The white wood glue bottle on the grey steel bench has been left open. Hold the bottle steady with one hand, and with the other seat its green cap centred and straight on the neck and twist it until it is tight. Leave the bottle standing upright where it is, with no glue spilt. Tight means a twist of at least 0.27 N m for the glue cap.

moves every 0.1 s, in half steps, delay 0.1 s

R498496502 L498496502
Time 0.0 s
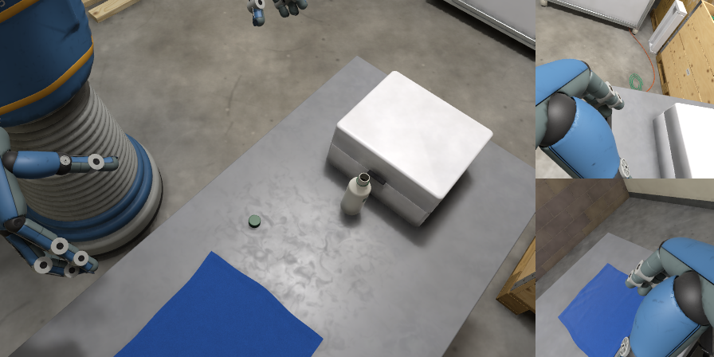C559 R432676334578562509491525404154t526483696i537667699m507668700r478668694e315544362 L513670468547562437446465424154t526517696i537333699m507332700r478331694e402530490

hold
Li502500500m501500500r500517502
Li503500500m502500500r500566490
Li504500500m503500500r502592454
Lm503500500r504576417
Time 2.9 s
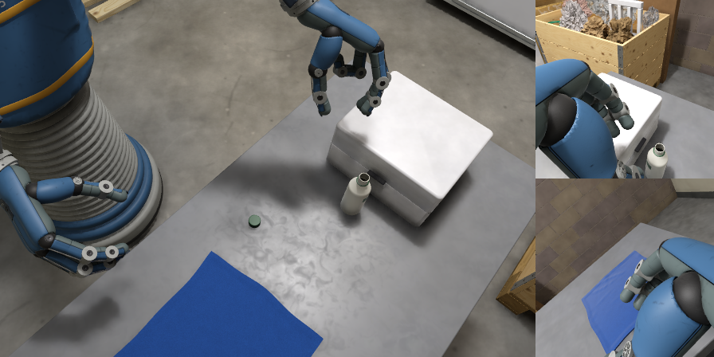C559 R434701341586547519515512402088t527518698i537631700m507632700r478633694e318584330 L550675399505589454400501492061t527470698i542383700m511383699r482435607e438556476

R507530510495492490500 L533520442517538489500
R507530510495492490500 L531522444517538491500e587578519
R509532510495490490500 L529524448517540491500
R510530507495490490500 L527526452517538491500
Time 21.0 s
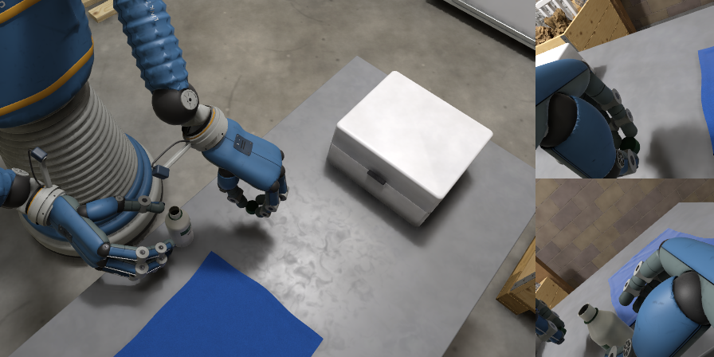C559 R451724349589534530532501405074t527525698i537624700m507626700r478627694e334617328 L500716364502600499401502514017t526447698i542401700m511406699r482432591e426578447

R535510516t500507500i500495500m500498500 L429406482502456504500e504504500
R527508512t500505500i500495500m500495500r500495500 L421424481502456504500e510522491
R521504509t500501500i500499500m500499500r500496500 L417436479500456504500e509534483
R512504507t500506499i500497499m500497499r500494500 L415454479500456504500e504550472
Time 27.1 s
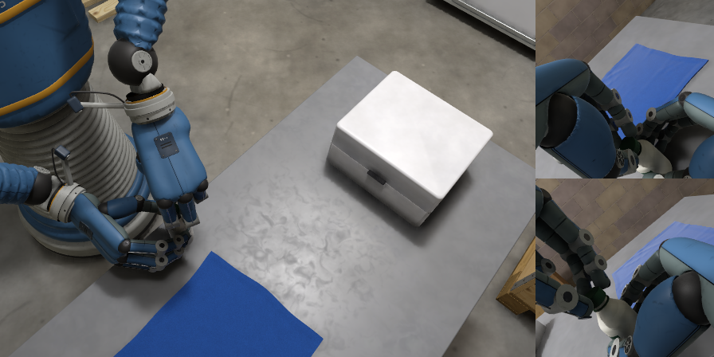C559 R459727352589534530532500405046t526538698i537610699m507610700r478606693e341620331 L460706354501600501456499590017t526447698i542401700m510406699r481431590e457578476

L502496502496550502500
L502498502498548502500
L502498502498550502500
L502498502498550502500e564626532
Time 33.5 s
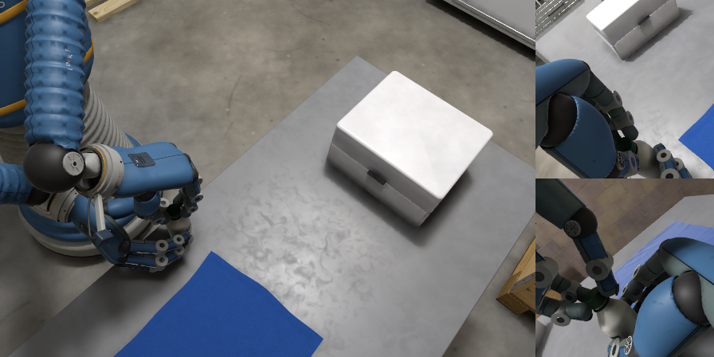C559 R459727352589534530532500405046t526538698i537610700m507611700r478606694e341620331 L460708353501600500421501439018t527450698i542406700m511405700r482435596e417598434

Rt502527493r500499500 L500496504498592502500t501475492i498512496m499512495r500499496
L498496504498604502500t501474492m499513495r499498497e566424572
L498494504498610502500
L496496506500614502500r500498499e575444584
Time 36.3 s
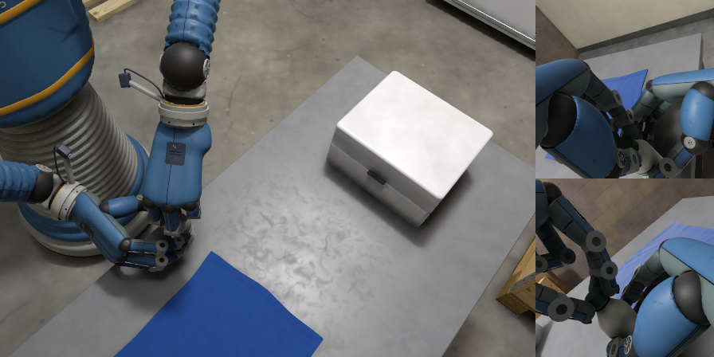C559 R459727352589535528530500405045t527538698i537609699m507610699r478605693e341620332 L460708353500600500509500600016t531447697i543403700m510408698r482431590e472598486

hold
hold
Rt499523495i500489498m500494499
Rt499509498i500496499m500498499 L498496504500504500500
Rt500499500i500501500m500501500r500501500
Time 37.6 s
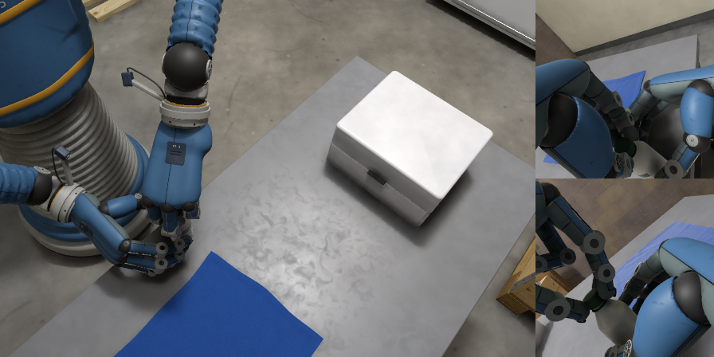C559 R459727352589534530532500405068t526527698i537621700m507621699r478622694e341620331 L460708353500600500511500599017t518449697i542408699m512403700r482431589e473600487

R490492499t500492500i500509499m500509500r500509500 L502488504500496500500t505483495i498508497r500500501
R480488495t500493500i500509500 L510478505500490500500
R463480490 L526468506500486500500t505483495
R449472487 L545462507500484500500t505480495i498510497m499510496
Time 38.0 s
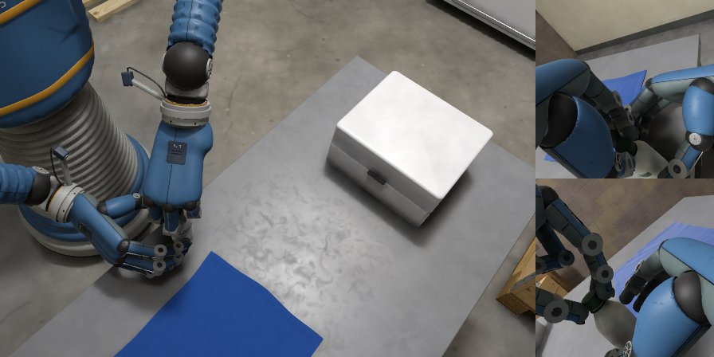C559 R457726352589534530532500405083t526520698i537630700m507629699r478630694e338619330 L461707353500600500508500600017t521449697i542407699m512404700r482431590e473597487

R433458480 L573464512500482500500t506478494i498512496m499511496
R420444475 L595466516500480500500t506475493i497515495m499510496
R418430473 L611470519500480500500i496516494e517528517
R422420477 L615474521500482500500t507476493i496519493m500504498e517532515
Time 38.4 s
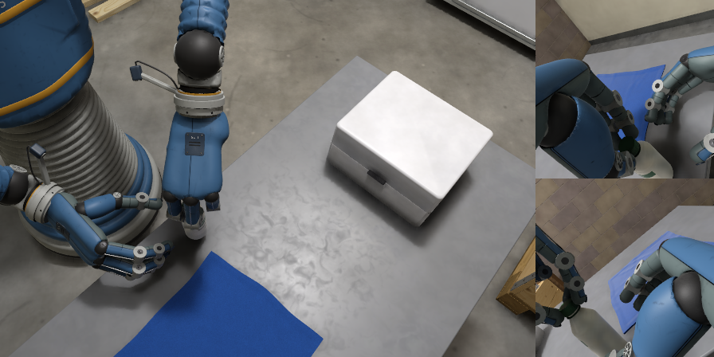C559 R445720348589535529531500405084t526520698i537630700m507630699r478631694e327610325 L474702355500600500497500600014t521447697i543403701m511411697r482431590e474596491

R439420482 L618480523500482498500m500502499e519542511
R453428489 L618482523500484498500e514540507
R474450494 L618484523500484498500
L620486525500484498500t508477493
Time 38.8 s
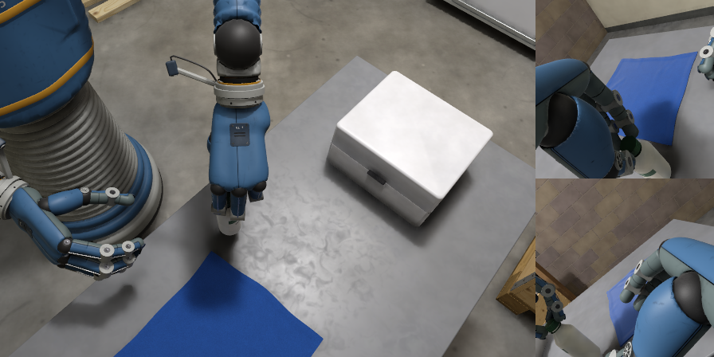C559 R436708345589535529531500405084t526520698i537630700m507630699r478631694e318601323 L492699358499600500489500599013t521446697i543403701m511412697r482431590e476600494

L618488525498484498500
R500496502 L616492525498484498500
L616490525498482496500t509477493i495521492m500502499
L616492527500482498500e501548476
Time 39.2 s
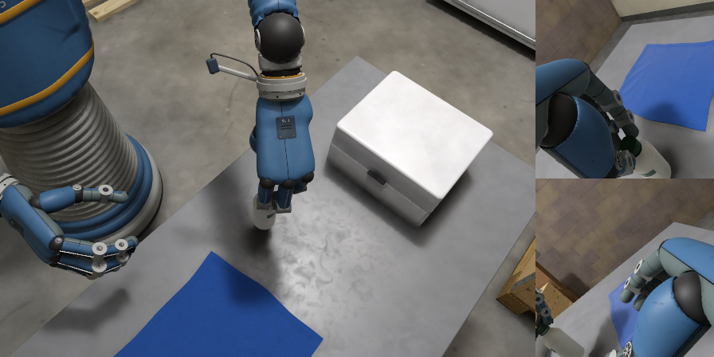C559 R434706344589535530532500405084t526520698i537630700m507630699r478631694e315599323 L512698361499600500480500598013t522446697i543403701m511412697r482431590e478604495

L616494529500482496500e500552472
L616496529500482496500
L614500531500480496500t509476493m500501500
R498496502 L612500533500478496500
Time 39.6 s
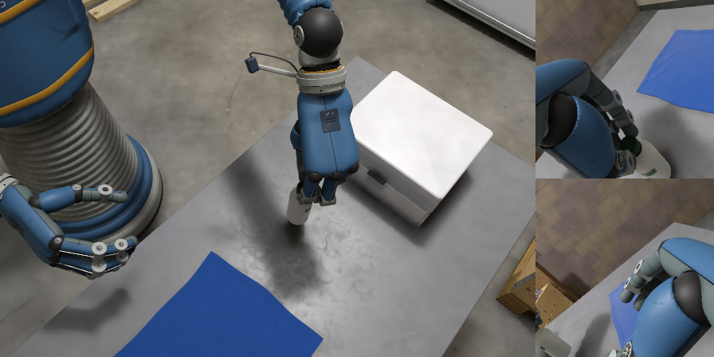C559 R434705344589534530532500405084t526520698i537630700m507630699r478631694e315599323 L535698366499600500469499595014t523447697i543403701m511412697r482431590e479612492

L610504536500476496500
L606508538500474496500
L594516536500472496500
L576524534500470496500t509477492i496523491
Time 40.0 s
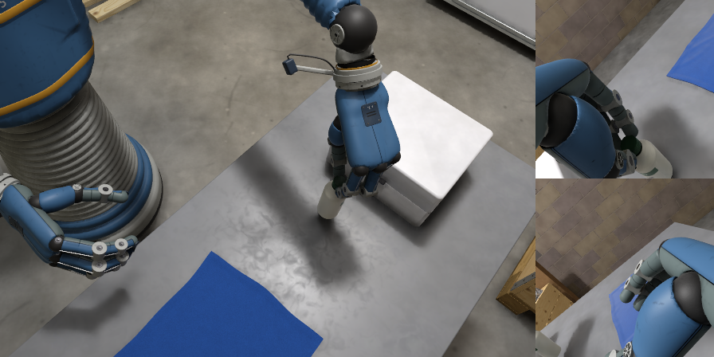C559 R434705344589534530532500405084t526520698i537630700m507630699r478631694e315599323 L552699371498600500458499591014t524447697i543402701m511412697r482431590e477617488

L552528527500470496500
L529528518500474496500
L513522511500480494500
L502518508502484494500
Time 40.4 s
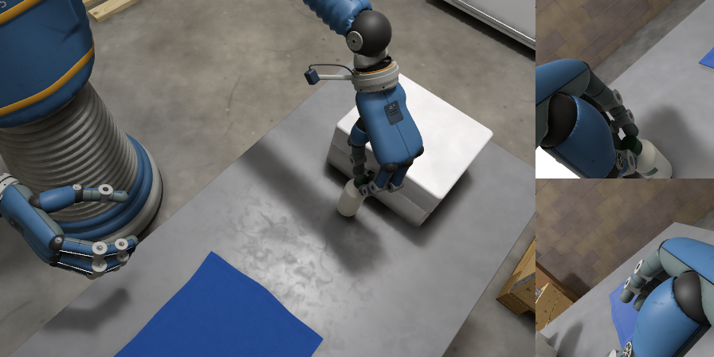C559 R434705344589534530532500405084t526520698i537630700m507630699r478631694e315599323 L565705376497600500442499582014t525447697i543402700m511412697r482431590e476622484

L496512506502488496500
L494506504
L492500504500496498500t509476492i495524491m500499500
hold
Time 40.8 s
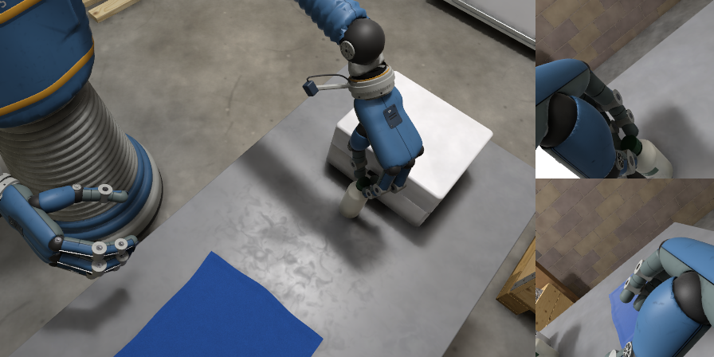C559 R434705344589534530532500405084t526520698i537630700m507630699r478631694e315599323 L566708376499600500437499578014t525447697i543402700m511412697r482431590e476621484

hold
L492500504
hold
hold
hold
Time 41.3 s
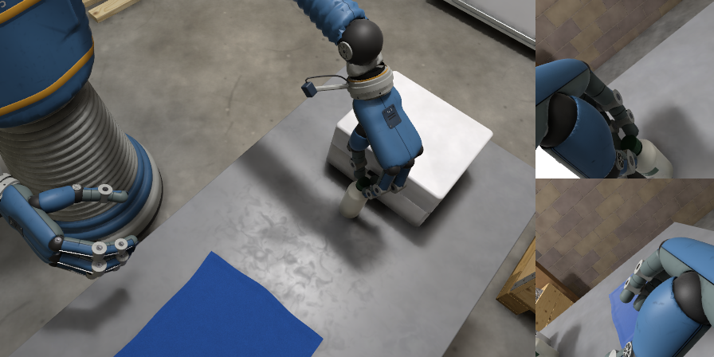C559 R434705344589534530532500405084t526520698i537630700m507630699r478631694e315599323 L565708376499600500436500577014t525447697i544402700m511411697r482431590e476621484

Lt510476493
hold
R498498500
hold
hold
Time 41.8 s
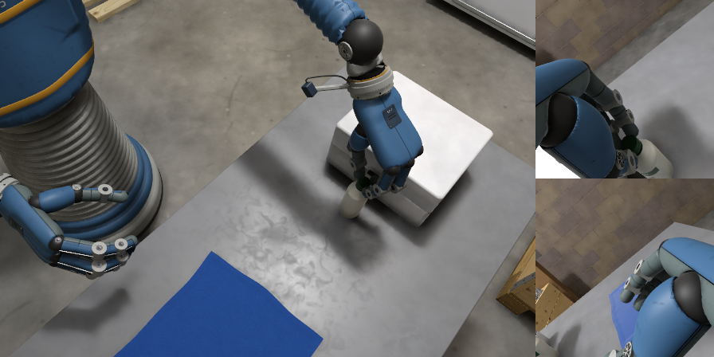C559 R434705344589534530532500405084t526520698i537630700m507630699r478631694e315599323 L565708376499600500436500577014t526447697i544402700m511411697r482431590e476621484

L492494504t510476492i494524491m500499501
hold
hold
Lt509476493i496522492m500507496
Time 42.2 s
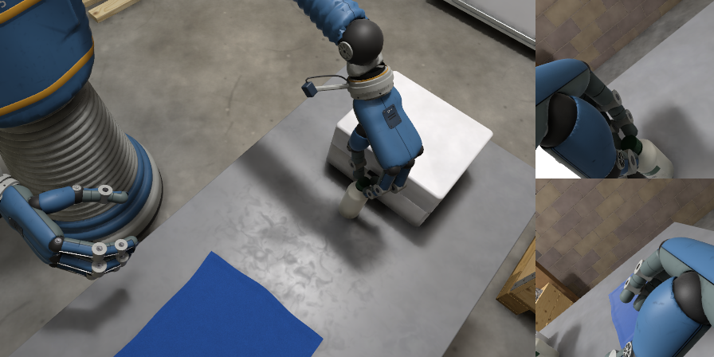C559 R434706344589534530532500405084t526520698i537630700m507630699r478631694e315599323 L565708376499600500436499577016t527448697i542402700m511411698r482431590e476621484

hold
Li497523492m500504498
Lt506475492i497524491m499500500
hold
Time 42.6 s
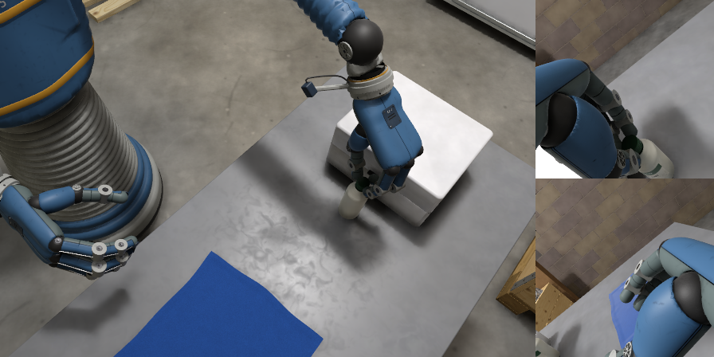C559 R434705344589534530532500405084t526520698i537630700m507630699r478631694e315599323 L565708376499600500437499577014t530448698i542402700m511415695r482431590e476621484

Lt503481494i497518494
Lt501494498i499506498m501500500
Lt501501500i500499500
Lt501502500i500498500m501498500
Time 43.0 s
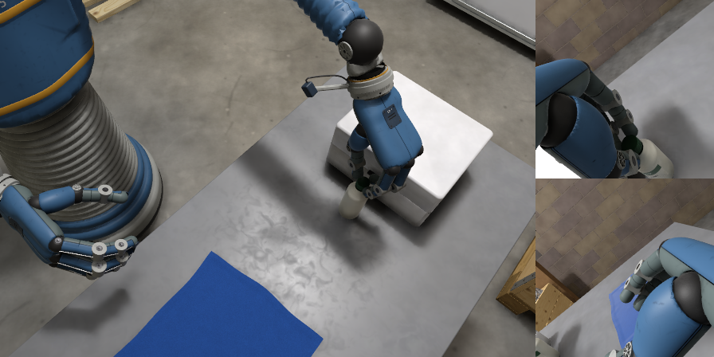C559 R434705344589534530532500405084t526520698i537630700m507630699r478631694e315599323 L565708376499600500436499577015t529449698i542401700m511415695r482431590e476621484

Lt501503500i499497500m500496500
Lt501504500i499496500m500495500
Lt499505500i499496499m500488502r500503507
Lt498504500i500498499m500488503r500502508
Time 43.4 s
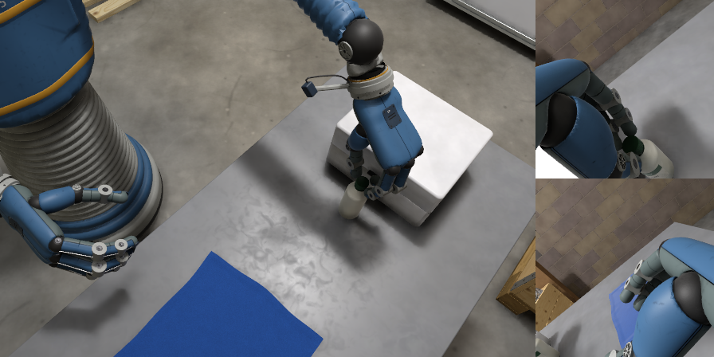C559 R434705344589534530532500405084t526520698i537630700m507630699r478631694e315599323 L565708376499600500436499577024t529454698i542397700m511410695r482431590e476621484

Lt498502500m500490503r500502509
Lt498499500i500501500m500495502r500501508
L492492504t499502500i500496500m500492501r500502507
L492482504t499511500i500487500m500485501r500501505
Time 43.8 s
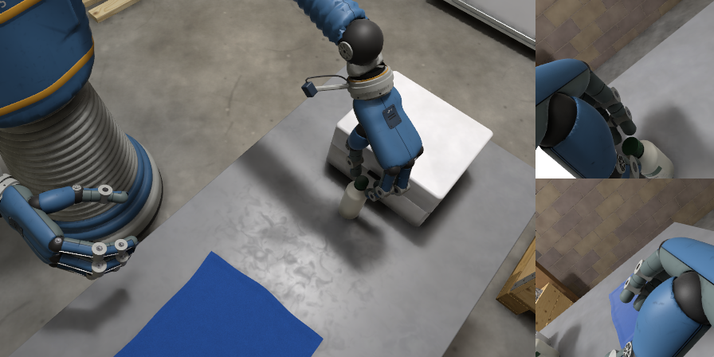C559 R434705344589534530532500405084t526520698i537630700m507630699r478631694e315599323 L565708376499600500436499577035t527456698i541395700m511396699r482435604e476621484

L492466506500500498500t500512500i500487500m500486500
L490442509496500494500
L489424511491500488500t500503500m500497500
L481412515487500485500
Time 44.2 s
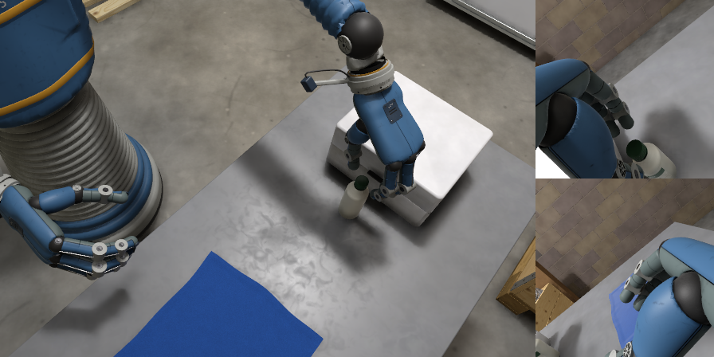C559 R434706344589534530532500405084t526520698i537630700m507630699r478631694e315599323 L565701376502600498436503577059t527468698i542383700m511382699r482435606e477613489

L471412522485500483500
L463416526485500483500e502416566
L452424535485500483500e494410562
L444432541487500485500
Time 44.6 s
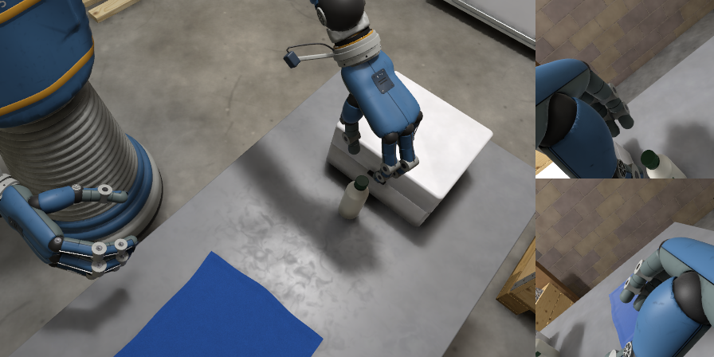C559 R434705344589534530532500405084t526520698i537630700m507630699r478631694e314599323 L562688379513599490437516576060t526468698i542382700m511382699r482435606e478598500

L442448542489502487500
L448462537493502490500e469428516
R496496500 L454476531496500492500e481456511
L465486522e495486510
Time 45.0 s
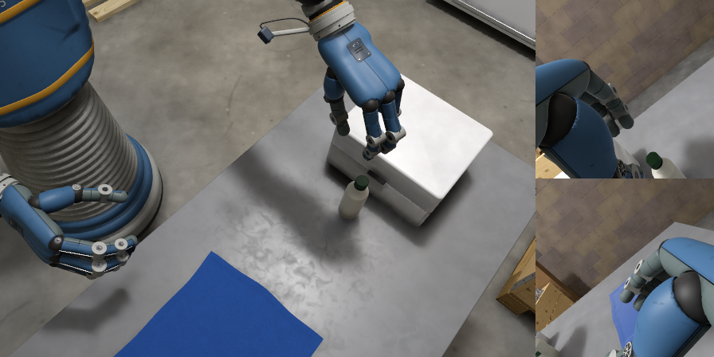C559 R434705344589534530532500405084t526520698i537630700m507630699r478631694e315599323 L554679385521596482440528575060t526468698i542382700m511382699r482435606e472577509

L477496513500498500500e504506504
Le501508488
hold
hold
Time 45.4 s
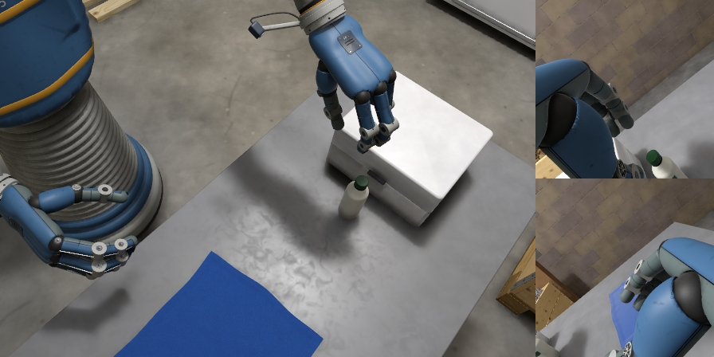C559 R434705344589534530532500405084t526520698i537630700m507630699r478631694e315599323 L552678387523596481440529574060t526468698i542382700m511382699r482435606e471574513

R498498502 L492498502
hold
hold
R498496500
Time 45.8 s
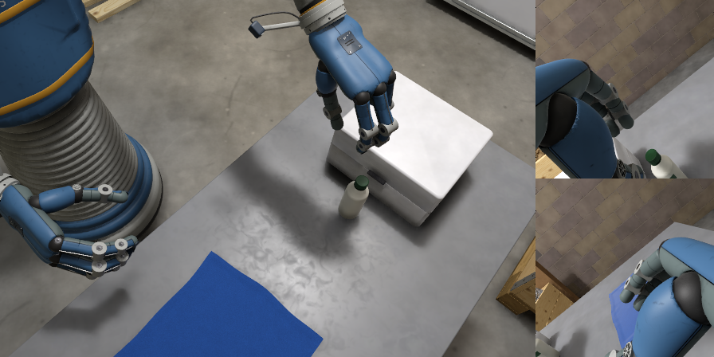C559 R434705344589534530532500405084t526520698i537630700m507630699r478631694e315599323 L551678387522596481440529575060t526468698i542382700m511382699r482435606e471574513

hold
hold
hold
hold
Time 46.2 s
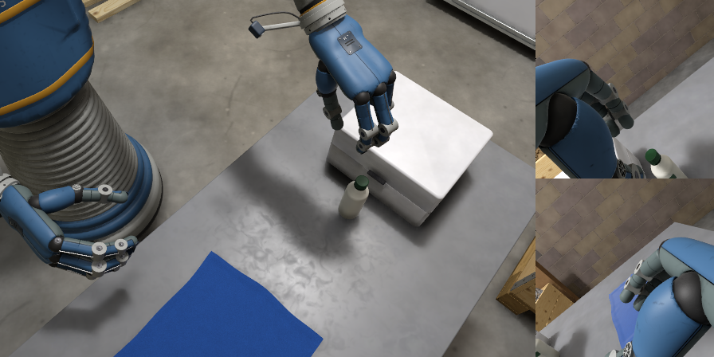C559 R434705344589534530532500405084t526520698i537630700m507630699r478631694e315599323 L551678387522596481440528575060t526468698i542382700m511382699r482435606e471574513

hold
hold
hold
hold
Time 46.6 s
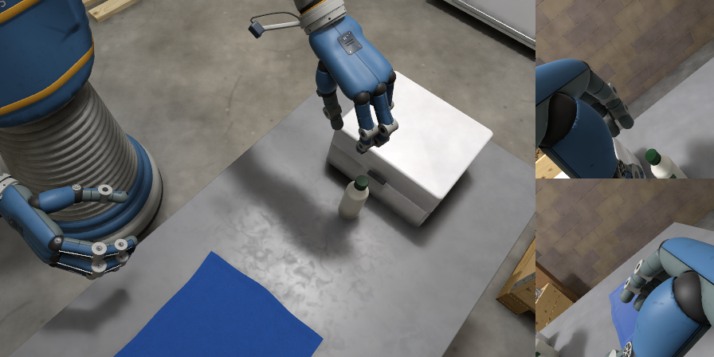C559 R434705344589534530532500405084t526520698i537630700m507630699r478631694e315599323 L551678387522596481440528575060t526468698i542382700m511382699r482435606e471574513

done
